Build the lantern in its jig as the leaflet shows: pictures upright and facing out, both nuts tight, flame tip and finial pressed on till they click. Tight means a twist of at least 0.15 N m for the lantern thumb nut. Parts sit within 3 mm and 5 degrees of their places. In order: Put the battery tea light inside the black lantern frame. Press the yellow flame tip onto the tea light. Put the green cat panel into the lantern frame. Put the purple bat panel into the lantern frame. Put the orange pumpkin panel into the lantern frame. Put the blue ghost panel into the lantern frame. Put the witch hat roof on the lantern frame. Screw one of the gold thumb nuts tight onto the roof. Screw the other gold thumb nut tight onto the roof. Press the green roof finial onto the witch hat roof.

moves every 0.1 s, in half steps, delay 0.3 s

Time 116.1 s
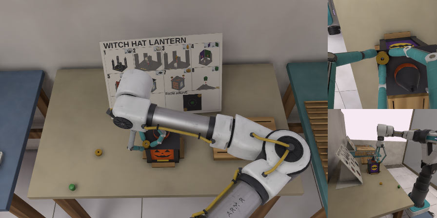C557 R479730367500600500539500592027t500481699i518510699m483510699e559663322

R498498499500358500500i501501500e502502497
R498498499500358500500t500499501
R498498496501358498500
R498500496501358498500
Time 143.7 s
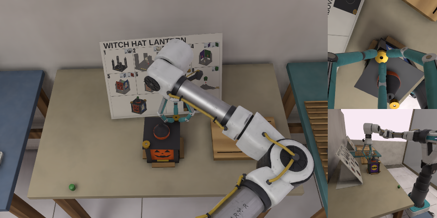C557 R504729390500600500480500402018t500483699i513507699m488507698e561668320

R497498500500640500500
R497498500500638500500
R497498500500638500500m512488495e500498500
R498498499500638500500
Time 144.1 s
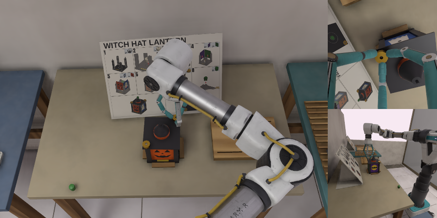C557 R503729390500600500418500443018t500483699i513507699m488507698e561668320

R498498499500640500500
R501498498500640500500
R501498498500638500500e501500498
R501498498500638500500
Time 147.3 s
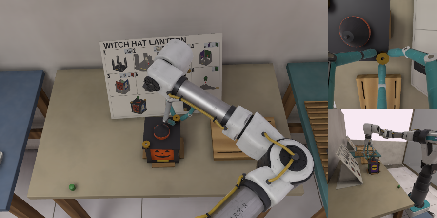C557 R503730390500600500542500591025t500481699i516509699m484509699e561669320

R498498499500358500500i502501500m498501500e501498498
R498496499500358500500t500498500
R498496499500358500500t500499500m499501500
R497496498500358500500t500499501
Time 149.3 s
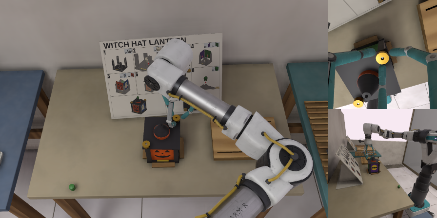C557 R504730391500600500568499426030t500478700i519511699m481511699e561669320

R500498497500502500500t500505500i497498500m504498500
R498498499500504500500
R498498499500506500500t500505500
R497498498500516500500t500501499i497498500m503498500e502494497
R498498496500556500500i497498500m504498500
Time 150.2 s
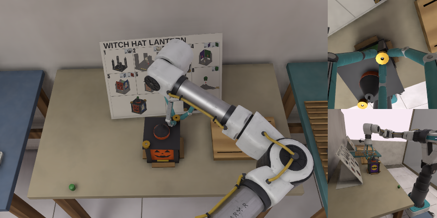C557 R504730390500600500542499409022t500482699i515508700m486509700e561668320

R498498499500642500500i484491494
R498498499501642498500
R498498499501642498500e500500500
R497498498500642500500t500512496i483491493
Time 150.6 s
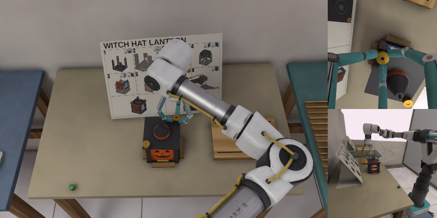C557 R504730391500600500457500410019t500485699i514508699m487509699e561669320

R497498498500640500500
R497498498500640500500e500500500
R497498498500642500500
R497498498500642500500
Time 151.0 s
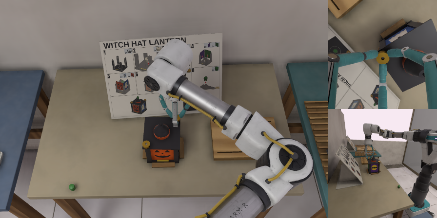C557 R504730391500600500406500467018t500485699i514508699m487508699e561669320

R497498498500642500500
R496498499501642498500i484493494e500500500
R496498499501642498500
R496498499501640498500
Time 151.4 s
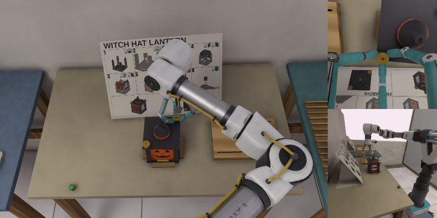C557 R504730390500600500421500561018t500485699i514508699m487508699e561669320

R496498499502640501500e500500500
R498498499502642501500
R498498499502642501500
R500498497500642500500
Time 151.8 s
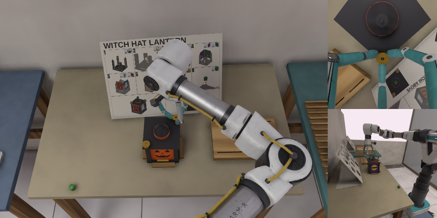C557 R503730391501600500497500600018t500485699i514508699m486508699e561669320

R500498497500642500500e501500498
R498498499501642498500
R500498500501642498500
R500498500501642498500e501500498
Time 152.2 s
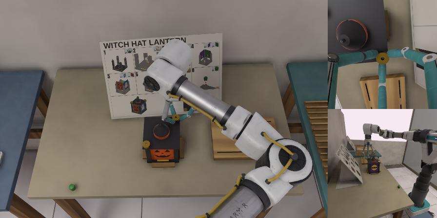C557 R503730391500600500576500565018t500485699i514508699m487508699e561669320

R501498498500634500500
R501498498500592500500
hold
hold
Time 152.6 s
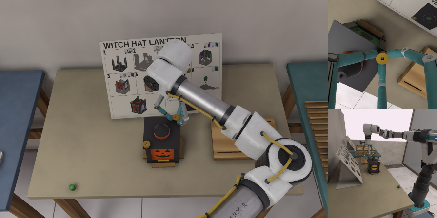C557 R503730391501600500600499493018t500485699i514508699m486507699e561669320

R498498499501502498500
Ri484491494m517491493
hold
Rt500509497i488493495m513493495
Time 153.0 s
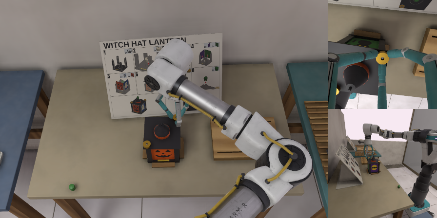C557 R504730391500600499593499464018t500485699i514508699m486507699e561669320

R500498497500498500500t500503499i496498499m504498499
R500496497500488500500t500499500i500501500m499500500
R500496497500448500500t500499500i501501500m499501500
R498496499500402500500t500499500i502501500m499501500
R497496498500372500500t500498500i502501500m499501500e503496500
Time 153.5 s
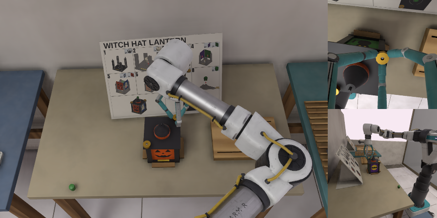C557 R504730391501600500594499465020t500484699i514508699m486508699e561669320

R497496498500360500500t500498500i502501500m498501500
R498496496500358500500t500498500
R498496496500358500500m498501500
R498496496500358500500t500499500i501500500e502498497
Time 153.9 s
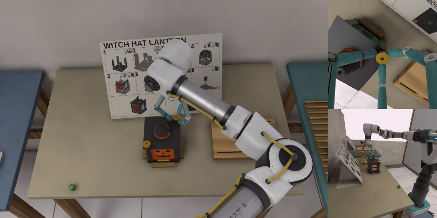C557 R504730391501600500597499524025t500481699i516510699m484509699e561669320

R498498496498358499500t500499500i502500500m499501500
R497498498498358499500m499501500
R497498498498358499500
R498496499500358500500e501500498
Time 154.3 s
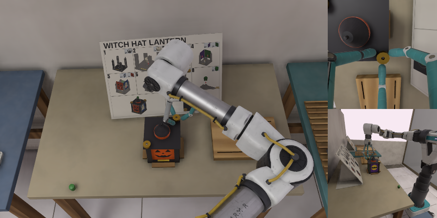C557 R504730391501600500532499595029t500479699i518510699m482510699e561668320

R498496499500358500500
R498496499500358500500
R497498498500358500500e500500500
R497498498498358499500
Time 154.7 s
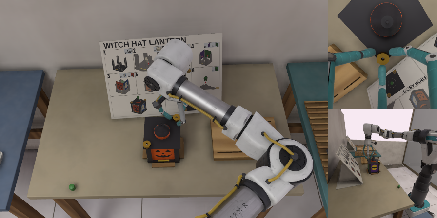C557 R504730390500600500446500584030t500479699i519510699m481511699e561669320

R498498496498358499500
R498498499500358500500
R498498499500358500500e501498498
R498498499500358500500
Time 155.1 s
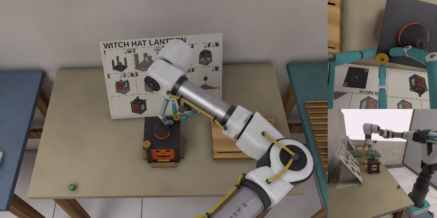C557 R504730390500600500402500522030t500479699i519510699m481511699e561669320

R497496498500358500500
R497498498500358500500
R497496498500358500500e501498498
R497496498500358500500
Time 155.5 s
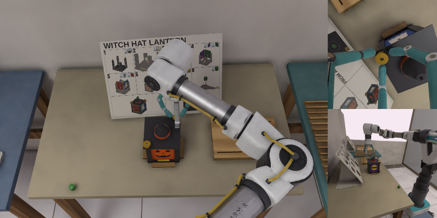C557 R504730391500600500429500429030t500479699i519510699m481511699e561669320

R497496498500358500500
R498498496500358500500
R500498497500368500500e502500497
R498496496500408500500
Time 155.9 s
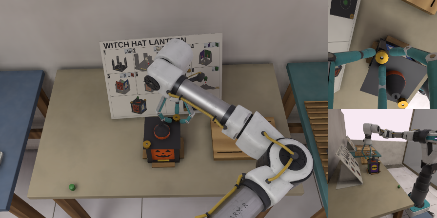C557 R504730391500600499500499400030t500479699i519510699m481511699e561668320

hold
R497498498
R498498499
hold
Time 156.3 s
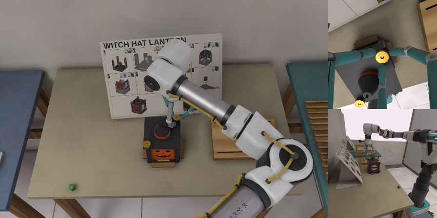C557 R504730391500600499566499424030t500479699i519510699m481511699e561668320

Rt500502500i498499500m502499500
R498498499t500504500i496498500m504498500
R499500502500504500500
R499500502500506500500t500504500i496498500m504498500
R498498499500516500500t500504500i501500500m504498500
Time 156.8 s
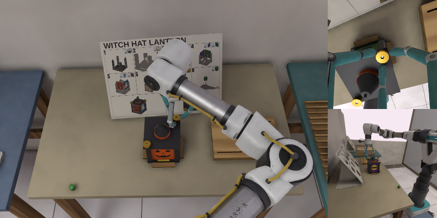C557 R504730391500600499567499426028t500480699i518510699m482510699e561668320

R498498496501556498500t500501500i499499500m501499500
R498498496501600498500t500505498i492495497m507495497
R500498497501630498500t500510496i486492495m512491495e501500498
R500498497500638500500m511492495
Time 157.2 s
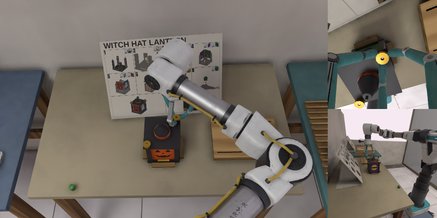C557 R504730391500600499556499417022t500483700i516509699m486509700e561669320

R500496497500640500500t500511496m512491495
R498496499500642500500t500512496i487492495m514490494e500500500
R498496499501642498500t500513496m515489494
R498496499501642498500i487491495
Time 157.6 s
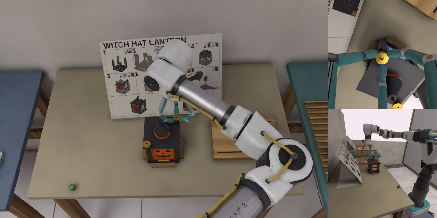C557 R504730391500600499477499403019t500483699i513508699m487508699e561669320

R498496499501640498500e500500500
R498496499500640500500m514489494
R500496497500640500500
R500496497500642500500
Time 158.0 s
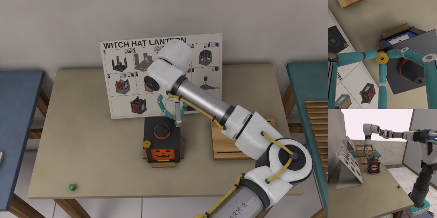C557 R504730391500600500410500457018t500484699i513508699m487508699e561669320

R500496497501642498500e500498500
R500496497501642498500i487490495m514488494
R498496496500640500500
R498496496502640501500
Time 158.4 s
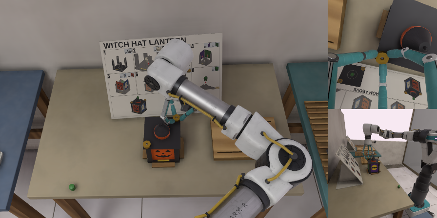C557 R504730391500600500410500543018t500484699i513508699m487509699e561669320

R498496496500642500500e500498500
R497496498500642500500
R497496498500642500500i487490495m513487494
R497496498501640498500
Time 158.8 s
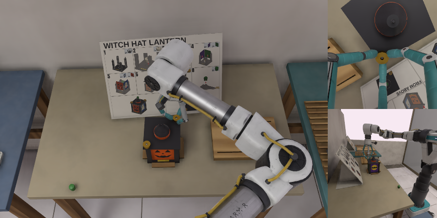C557 R504730391500600500465500594018t500484699i513508699m487508699e561669320

R497496498501640498500e501498498
R497496498501640498500
R497496498502642501500
R497496498502642501500
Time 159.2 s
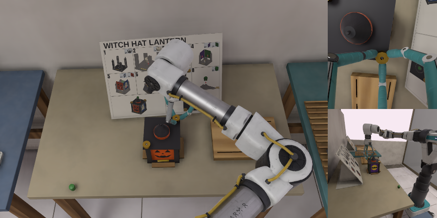C557 R504730391501600500560500580018t500484699i513508699m487508699e561669320

R497496498500642500500e504500498
R498498499500634500500
R498498499500592500500
R498496499500546500500
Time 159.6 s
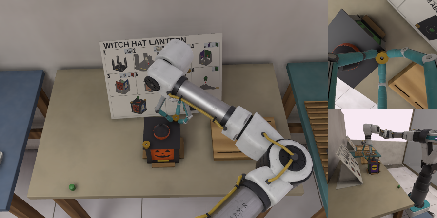C557 R504730391500600500600500504018t500484699i514508699m487508699e561669320

Rt500508497i494493497m508491496
hold
Rt500510497
Rt500508498i495495498m507493497
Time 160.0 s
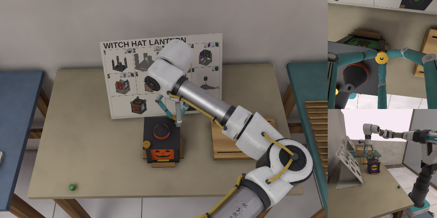C557 R504730391500600500593500464018t500483699i513507699m487507699e561669320

R497498498501498498500t500503499i498498499m502498499
R497498498501488498500t500499500i500501500m500501500
R498496499500446500500t500499500i501501500m499501500
R498496499500400500500t500498500i502501500m498501500
R500496497500370500500t500498500i503500500m498501500e502496497
R498496496500362500500t500498500
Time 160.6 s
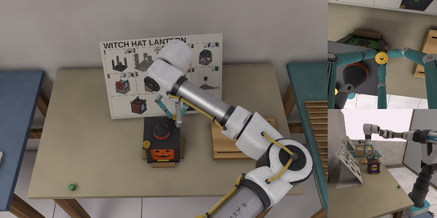C557 R504730391501600500597499474022t500481699i514509699m485508699e561669320

R500494497500360500500m499501500
R498496499500358500500i502501500m498501500
R498498499500358500500m498501500e500500500
R497498498498358499500i501501500
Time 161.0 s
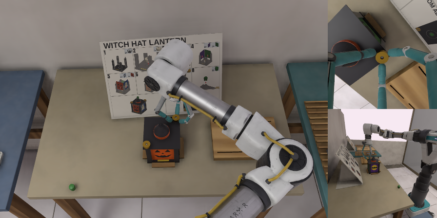C557 R504730391500600500584500554027t500479699i517509699m483509699e561669320

R498498499498358499500m499501500
R498498499500358500500
R498496499500358500500i501501500e501498498
R500496497500358500500
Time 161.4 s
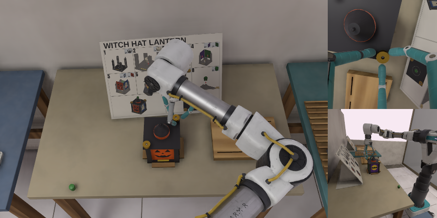C557 R504730391501600500510500600029t500479699i518510699m481510699e561669320

R498494499500358500500
R498496499500358500500
R498496499500358500500e500498500
R497498498500356500500
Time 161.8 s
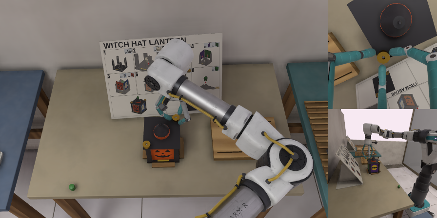C557 R504730391500600500429500570030t500479699i519511699m481511699e561669320

R497498498500358500500
R498498496500358500500
R500498497501358498500e501498498
R498498496501358498500
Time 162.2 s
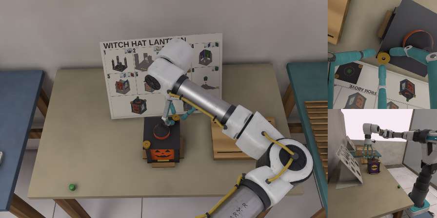C557 R504730391499600500401499488030t500479699i519511699m481511699e561669320

R498498496500358500500
R500498497500358500500
R498498499500358500500e501498498
R498498499500358500500
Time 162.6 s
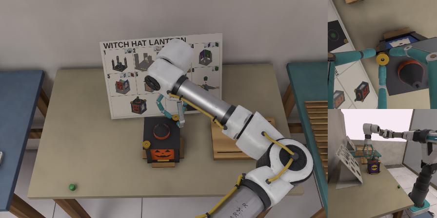C557 R504730391500600500447500415030t500479699i519511699m481511699e561669320

R497496498500358500500
R497498498500366500500
R497498498500406500500
hold
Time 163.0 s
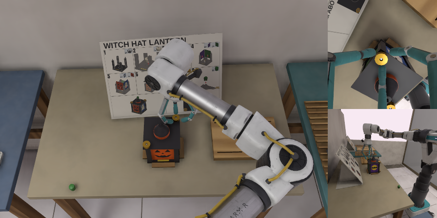C557 R504730391500600499533499406030t500479699i519511699m481511699e561669320

hold
hold
hold
Rt500504500i496498500m504498500
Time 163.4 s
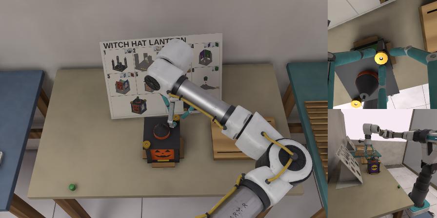C557 R504730391500600499568499427030t500479699i519511699m481511699e561669320

R496498499500504500500
R496500499500508500500
R496500499501518498500t500498500i497498500m504498500
R498498499501556498500i497498500e501496498
R498498499501598498500i497498500m499500500
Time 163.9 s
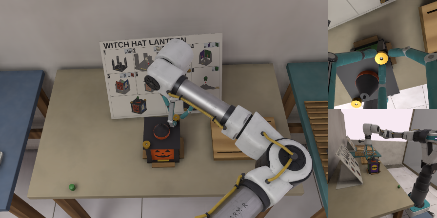C557 R504730391500600499567499425023t500482699i516509699m485509699e561669320

R498496499502628501500t500504499i496498498m504497498
R497498498502640501500t500510498i491495497m510492496e501500498
R497498498500642500500t500514496i485492494m518488493
R497496498500642500500i484493494
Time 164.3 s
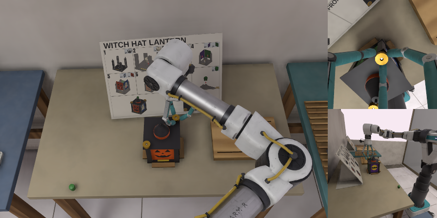C557 R504730391501600500532499405024t500479699i514507699m485510700e561669320

R497496498500642500500i483494494
R498496499501642498500i483496494e504500498
R498496499501642498500i482496494m515487494
R498496499500642500500
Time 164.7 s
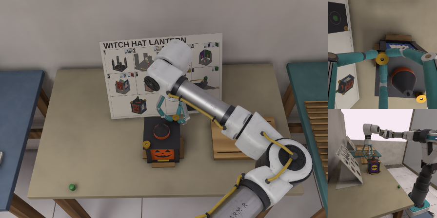C557 R504731391500600500438500422018t500484698i514504698m488510699e561669320

R498496499500642500500e502500497
R498496499500642500500
R498496499500642500500i481497494
R500496497500642500500
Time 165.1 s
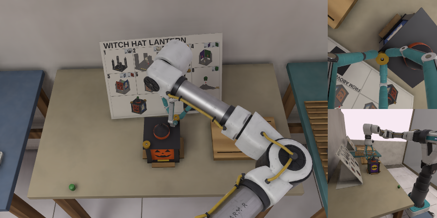C557 R504731391500600500401500488018t500484698i514505698m487510699e561669320

R500496497500640500500e501498498
R500496500501640498500m515486493
R498496499501642498500
R498496499500642500500
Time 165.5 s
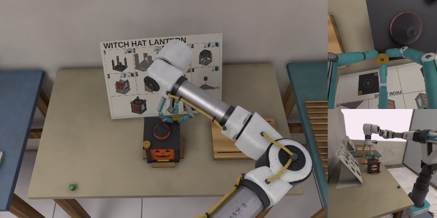C557 R503731391500600500436500577018t500484698i513506698m487510699e561669320

R498496499500642500500e501500498
R500496497500642500500
R498496496501642498500
R498496496501642498500
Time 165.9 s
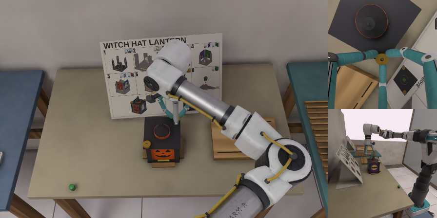C557 R503731391500600500520500598018t500484698i513506698m486509699e561669320

R498496496500642500500e502498497
R498496499502642501500i482497494m516488493
R498496499502642501500
R498496499501632498500
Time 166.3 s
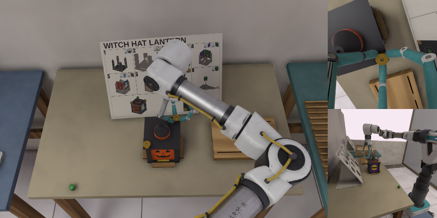C557 R503731391501600499589500546018t500484698i513506698m486509699e561670320

R497496498501592498500
Rm518489492
R497496498500514500500
hold
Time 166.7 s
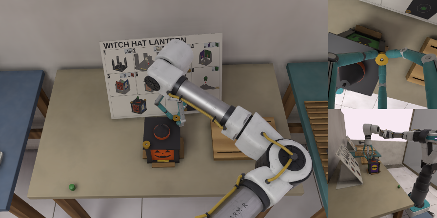C557 R504731391501600500595499469018t500485698i512507698m485509699e561670320

R497496498500500500500
hold
hold
R497494498
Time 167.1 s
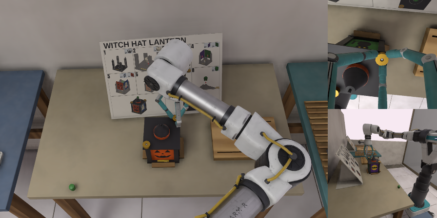C557 R504731391501600500593499463018t500485698i512507698m486509699e561670320

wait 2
R497494498500498500500t500504499i492498497m509495497
R497496498500488500500t500501500i500500501m501500500
R497496498500448500500t500499500i501501500m499500500e501496498
R498496496500402500500t500498500i501501500m499500500
R498494496500370500500t500498499i501501499m499501499
R498496496500360500500t500498500i501500500m499501500e504498498
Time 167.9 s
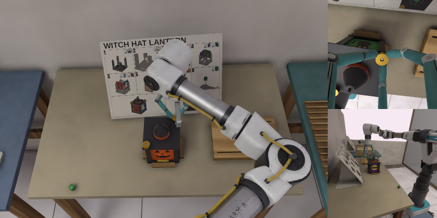C557 R503730391501600499594499465020t500484698i513507699m485510700e560670320

R497496498500358500500t500499500m499501500
R497496498500358500500
R498496499500358500500t500499501i503501500m499500500
R498498499500358500500t500498501i503502500e501498498
